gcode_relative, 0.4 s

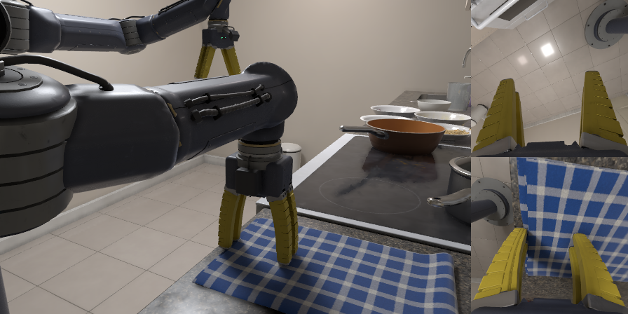R 623 -170 919, 1 0 -100, 88 -47 1, 78. L 542 520 1128, 0 0 -100, -78 -62 0, 110. Camera 577 -697 1226, 2 96 -28, 100 -2 1

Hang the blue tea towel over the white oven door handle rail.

T1 G91 G1 X5.6 Y-3.9 Z0.7 A-0.1 B-0.3 C-0.3 S59.7
